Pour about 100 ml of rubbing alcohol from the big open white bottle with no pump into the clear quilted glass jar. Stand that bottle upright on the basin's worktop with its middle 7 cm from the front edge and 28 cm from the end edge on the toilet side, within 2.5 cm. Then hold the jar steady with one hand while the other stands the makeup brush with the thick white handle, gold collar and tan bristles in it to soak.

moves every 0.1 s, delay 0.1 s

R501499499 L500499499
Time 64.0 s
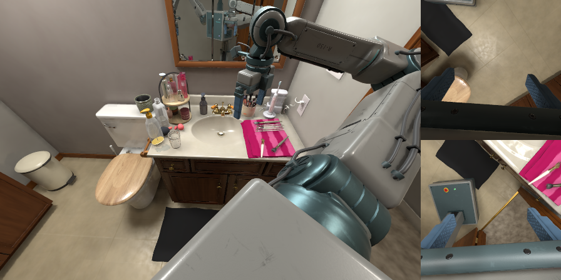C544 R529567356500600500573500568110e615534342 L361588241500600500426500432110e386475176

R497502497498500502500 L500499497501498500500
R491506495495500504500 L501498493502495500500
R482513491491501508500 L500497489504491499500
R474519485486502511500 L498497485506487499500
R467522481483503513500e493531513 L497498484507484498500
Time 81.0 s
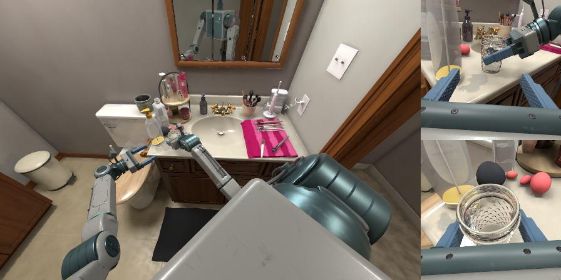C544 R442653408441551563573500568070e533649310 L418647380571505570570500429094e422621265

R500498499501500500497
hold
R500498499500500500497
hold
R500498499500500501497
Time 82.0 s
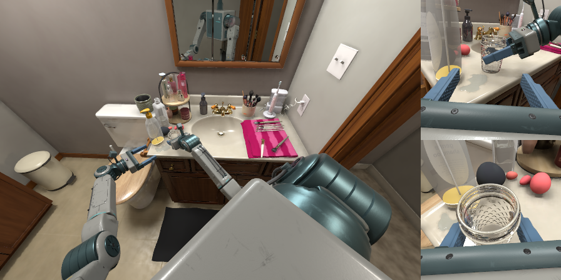C544 R442653408441550563573500568065e534649310 L418647380571505570570500429094e422621265

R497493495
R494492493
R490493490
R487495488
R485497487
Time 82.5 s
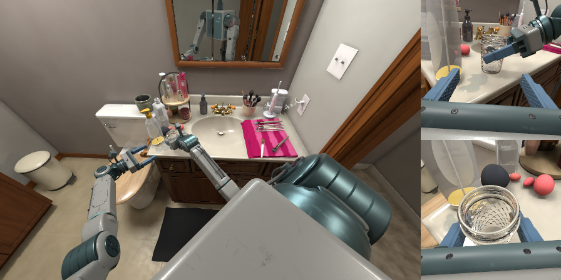C544 R439651406441550563573500568067e532650308 L418647380571505570570500429094e422621265

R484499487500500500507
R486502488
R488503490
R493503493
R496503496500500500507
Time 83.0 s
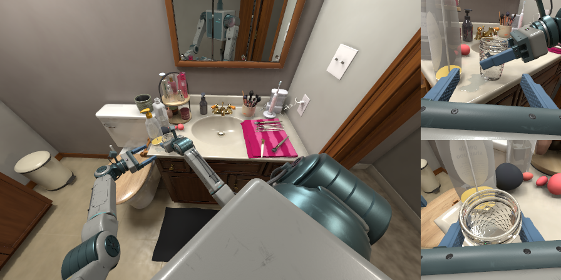C544 R434652402441550563573500568068e526650304 L418647380571505570570500429094e422621265

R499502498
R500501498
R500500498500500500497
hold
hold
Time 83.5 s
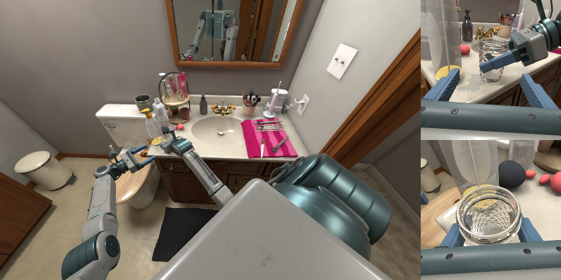C544 R433653401441550563573500568065e525651302 L418647380571505570570500429094e422621265

hold
R500499499500500500497
hold
hold
hold
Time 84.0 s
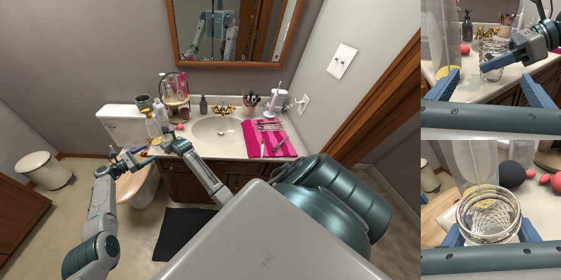C544 R433653401441550563573500568065e525651302 L418647380571505570570500429094e422621265

R500499499500500500524
hold
hold
hold
hold
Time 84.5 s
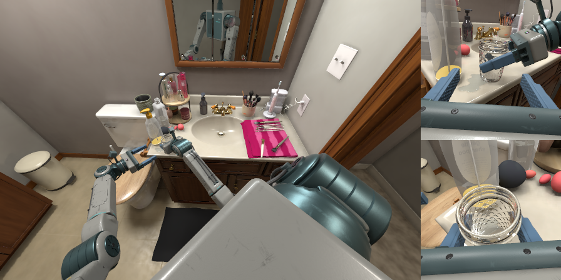C544 R433653401441550563573500568073e525651302 L418647380571505570570500429094e422621265

hold
hold
hold
R501491498
R503483496501500500500
